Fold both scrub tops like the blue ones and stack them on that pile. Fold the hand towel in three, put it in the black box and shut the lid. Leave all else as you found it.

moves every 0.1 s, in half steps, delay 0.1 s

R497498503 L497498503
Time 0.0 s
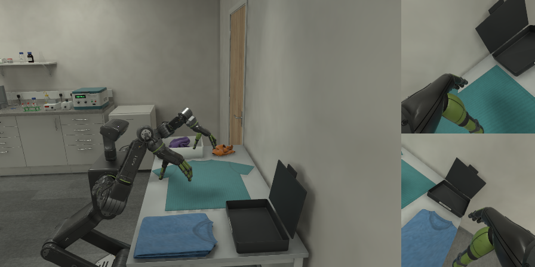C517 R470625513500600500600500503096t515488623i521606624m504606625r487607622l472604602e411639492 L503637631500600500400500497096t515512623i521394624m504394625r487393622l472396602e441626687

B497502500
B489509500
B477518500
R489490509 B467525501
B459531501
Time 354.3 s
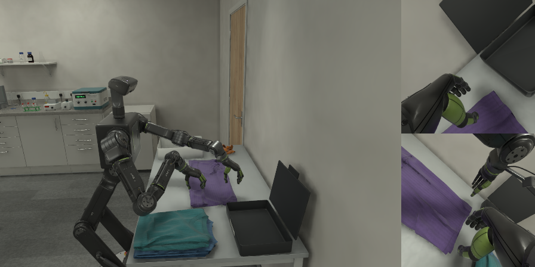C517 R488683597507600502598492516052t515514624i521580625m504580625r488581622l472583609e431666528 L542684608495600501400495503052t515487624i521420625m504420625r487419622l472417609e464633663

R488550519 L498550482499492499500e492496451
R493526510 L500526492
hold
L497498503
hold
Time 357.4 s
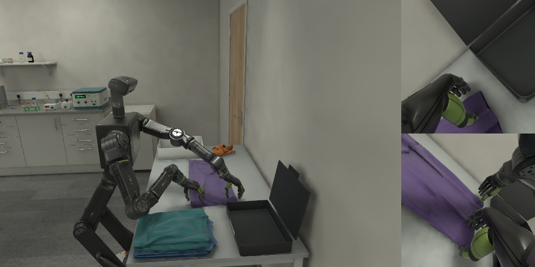C517 R486703601509600502598491516052t515514624i521580625m504580625r488581622l472583609e423671529 L543702603495600500400495497052t515487624i521420625m504420625r487419622l472417609e462625646

R499518501 L496516502499504499500e487512476
R499514501 L501504501498502496500e490502479
Le495498487
L500494503499500499500
hold
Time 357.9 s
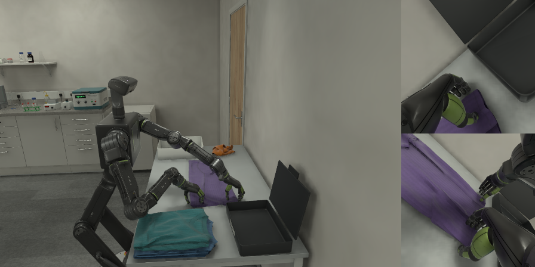C517 R486706601509600502598491516052t515514624i521580625m504580625r488581622l472583609e422672529 L544705603497600499400497499052t515487624i521420625m504420625r487419622l472417609e460628641

L494498503
hold
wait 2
R499502501
R499504501
hold
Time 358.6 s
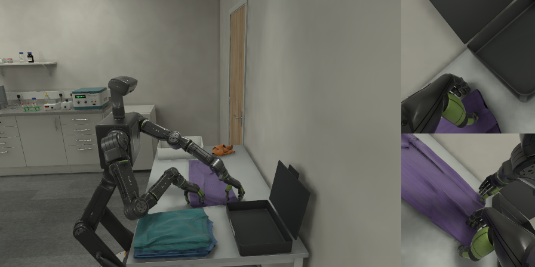C517 R486706601509600502598491516052t515514624i521580625m504580625r488581622l472583609e422672529 L544705602497600499400497499052t515487624i521420625m504420625r487419622l472417609e459628641

hold
hold
Rt500506500i500495500m500495500r500495500l500496500 Lt500494500i500505500m500505500r500505500l500505500
hold
Ri500495500r500495500l500496500 Lt500494500i500505500m500505500r500505500l500505500
Rt500504500i500495500m500495500r500495500l500496500 Lt500495500i500505500m500505500r500505500l500505500
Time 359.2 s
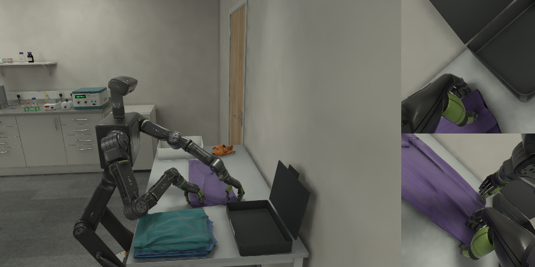C517 R486707601509600502598491516043t515518625i521576625m504576625r488577622l472579609e422672529 L544705603497600499400497499044t515482625i521424625m504424625r487423622l472422609e459628641

R499502501t500504500i500495500m500495500r500495500l500495500 Lt500496500i500505500m500505500r500505500l500505500
R499504501t500504500i500495500r500495500 Lt500496500i500505500m500505500r500505500l500505500
R499506501t500504500i500495500m500495500r500495500l500495500 Lt500496500i500505500m500505500r500505500l500505500
Rt500505500i500495500m500495500r500495500l500495500 Lt500496500i500505500m500505500r500505500l500505500
Ri500495500r500495500l500495500 Lt500495500i500505500m500505500r500505500l500505500
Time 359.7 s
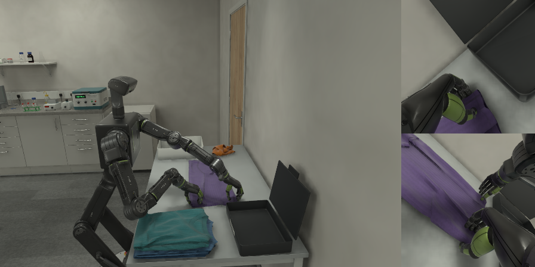C517 R486707601509600502598491516033t515521625i521569626m504570625r488570622l472573609e422672529 L544705603497600499400497499031t515476625i521431625m504431625r487431622l472429609e459628641

Rt500506500i500494500m500495500r500495500l500495500 Lt500495500i500505500m500505500r500505500l500505500
Rt500506500i500494500m500495500r500495500l501495500 Lt500495500i500505500m500505500r500505500l500505500
Rt500507500i500494500r500495500l501494500 Lt500495500i500505500m500505500r500505500l500505500
Rt500507500i500494500m500495500r500495500l500494500 Lt500495500i500505500m500505500r500505500l500505500
Rt500507499i500493499m499495500r500495500l500495500 Lt499495500i500505500m500505500r500506500l500505500
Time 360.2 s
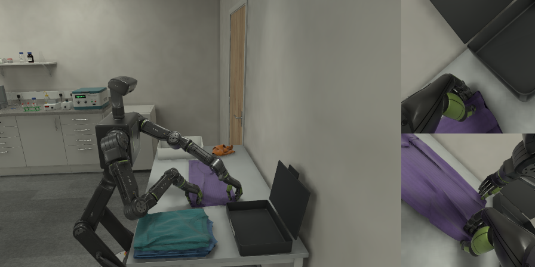C517 R487707601509600502598491516021t515527625i521562626m505563625r488562622l473565609e422672529 L544705603497600499400497499016t516469625i521439626m504439625r487438622l472437609e459628641

Rt500507499i500493499r500495500l500495500 Lt499495500i500506500m500505500r500506500l501505500
Rt500507499i500493499m500495500r500495500l500494500 Lt500495500i500506500m500505500r500506500l501506500
Rm500495500r500495500l500494500 Lt500494500i500506500m500505500r500506500l500505500
R494506500t500505500i500494500m500495500r500495500l500494500 Lt500494500i500506500m500505500r500506500l500505500
Rt500505500i500494500m500495500r500494500l500494500 Lt500494500i500506499m500505500r500506500l500505500
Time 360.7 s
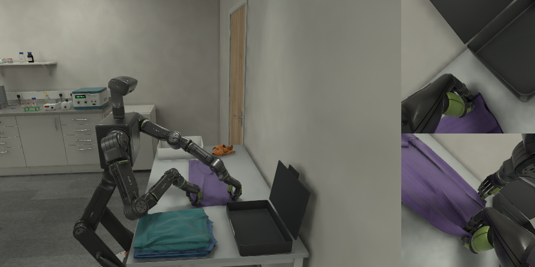C517 R487707601510599502598490516007t515534624i521555626m504557625r488555622l472556609e422672529 L544705603497600499400497499001t515462625i521447626m504446626r487447622l472445609e459628641

Rt500506500i500493499m500494500r500494500l500494500 Lt500493500i500506499m500505500r500505500l500505500
Ri500496499m500494500r500495500 Lm500505500l500504500
Rt501508498i499494498m500497499 Li500503499m500501499
Rt501514496i499491497m500496498r500498499 Lt501490497i499506498m500504499
Rt501517495i499488496m501495498 Lt502484495i499508497m500505498
Rm501495498 Lt502483494
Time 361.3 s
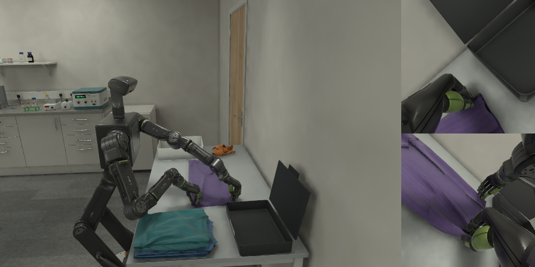C517 R487707601510599502598490516004t515534626i521553626m504554626r488548622l472549609e422672529 L544705603497600499400497499000t514459626i521450625m504451626r487453622l472451609e459628641

Li499508497
hold
R496506502
hold
hold
hold
hold
hold
hold
R496508502
hold
R494506500
hold
hold
hold
R496508502
hold
R496506502
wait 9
Rt502525490i497484493m500493496 Lt504476490i498514494m501507496
R496504502t504537482i496478489m500489494 Lt506464482i497520490m502510494
Rt505542477i496475487m501487493 Lt507458477i497523488m502512493
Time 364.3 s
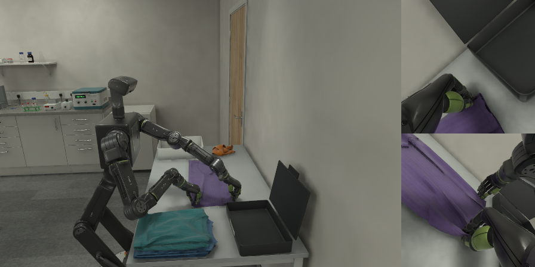C517 R487707601510599502598490516003t515535626i522552626m504554626r488547622l472549609e422672529 L544705603497600499400497499000t513456625i521451625m503452626r487453622l472451609e459628641

hold
hold
Rt505541478
R496502502 L496496504
R496496502500498503500 L496490504501500501500
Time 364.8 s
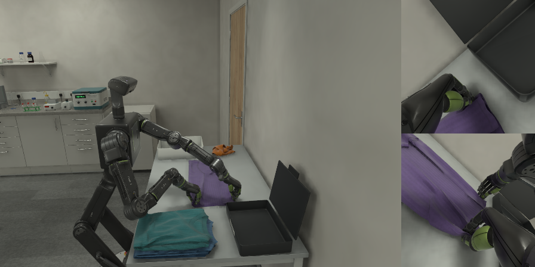C517 R487707601510600502598490516002t515537625i522552626m506554626r488548622l472549609e422672529 L544705603497600499400497499000t513451624i522450625m504452626r487453622l472451609e459628641

R496488504500496503500 L499482507
R497474509499494501500 L495476509501502501500
R496464510499494501500 L496468513501504501500
R496460513500492503500 L495464514501506501500e521460536
R497462511500492503500 L493466513500506500500e519466538
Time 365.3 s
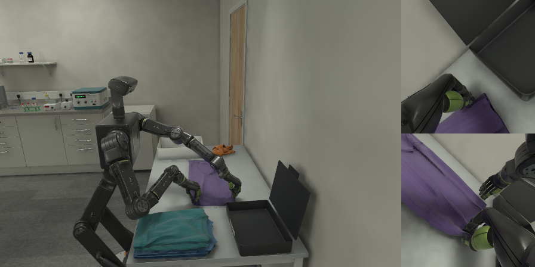C517 R486703602508600502598492519002t515537625i522552626m506554626r488548622l472549609e424671529 L544701604496600500400496500000t513451624i522450625m504452626r487453622l472451609e463620645

R497470509499494501500 L493472510500506500500t502505501i499499500m500498499r500496500l500496500e514476529
R497478506499496501500 L495480506
R497488503
R499494501 Lt502494498i499506498m500501499
Lt503485493i499511496m500504498
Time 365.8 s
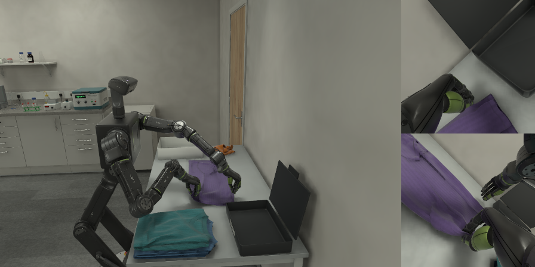C517 R486696604506600501597494524002t516537625i522552626m506554626r488547622l472549609e427669530 L543695606495600501400495504000t514455624i521447626m504450625r487449622l472447609e466614651

Lt503484493
Lt503488495i499510496m501503498
Lt503486494i498511495m501504498
R500498503 Lt503485494i498512495
Lt504480491i498515494m501506497
Lt504479490
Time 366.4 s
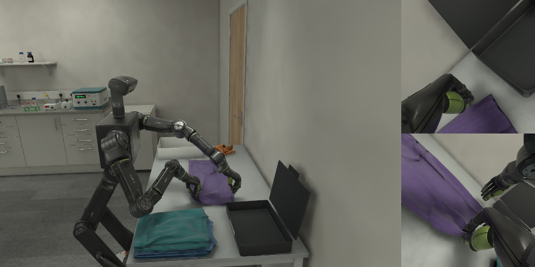C517 R486696604506600502597494524002t516537625i522552626m506554626r488547622l472549609e428669530 L543695606495600501400495504000t514452623i521447626m504450625r487449622l472447609e466614651

Lt503484493i499513495m500505498
Lt503488495i498511496m500504498
Lt503489495i498510496
Lt502493497i498508497m501503498
hold
Lt503485493i499512495m500504497
Lt504481491i499514494m500505497
Lt504480491i498515494m500506497
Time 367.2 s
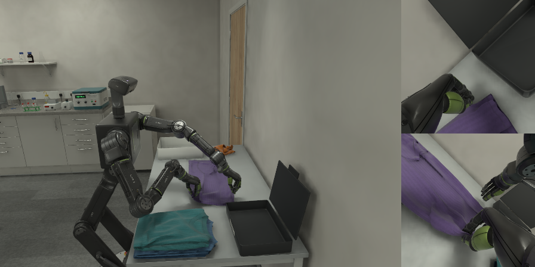C517 R486696604506600502597494524002t516537625i522552626m506554626r488547622l472549609e428669530 L543695606495600501400495504000t514452623i522448626m504450625r487449622l472447609e466614651

Lt504478489i497516493m501507497
Lt504480490i497515493m501506497
Lt504487494i499512495m501504497
Lm501505497
Lt503483492i496511495m501506497
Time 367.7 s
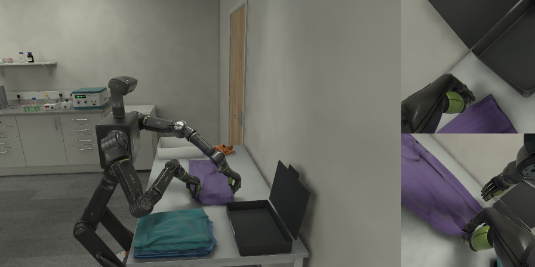C517 R486696604506600502597494524002t516537625i522552626m506554626r488547622l472549609e428669530 L543695606495600501400495504000t514451622i524450625m504450625r487449622l472447609e466614651

Lt504478488i496515493m501508496
Lt504478489
Lt504480490i496514494m500507497
Li495510495m500508496
Lt502487493i495506497m501506497
Lt501494497i495504498m501503498
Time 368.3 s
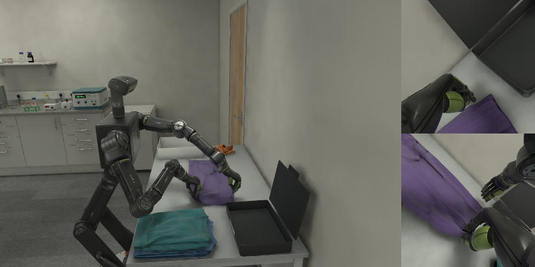C517 R486696604506600502597494524002t516537625i522552626m506554626r488547622l472549609e428669530 L543695606495600501400495504000t515445620i525454624m503452624r487449622l472447609e466614651

Lt502492496i495505498
R494498503 L493496502t503487492i496511495m500505497 B502500500
R487498505 L486496503 B505499500
R482498505 L482498505t504489494m501505498 B508498500
R477500503 L478500506t505487493i500513494 B510498500
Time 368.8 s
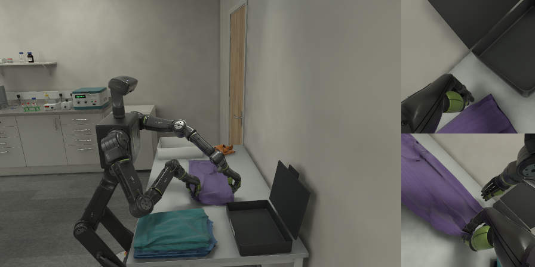C517 R486696604506600501597494524002t516537625i522552626m506554626r488547622l472549609e428670530 L543695606495600501400495504000t512444619i520451625m503452624r487449622l472447609e467613652

R475500504 L475498506m502505497 B512498500
R475498506 L475496506 B512498500
R478496506 L478496506m502506497 B510498500
R485496505 L485498505t506485491i500514493 B507498500
R490498502 L489496503t506484491i500515493m502507497
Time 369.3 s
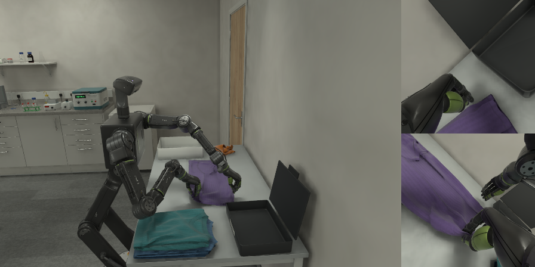C517 R486696604506600502597494524002t516537625i522552626m506554626r488547622l472549609e431671529 L543695606495600501400495504000t512443619i519451625m503451624r487449622l472447609e474606654

hold
Lt505483490m501507496
Lt504486492i498512494m501506497
Lt504487493m501505497
hold
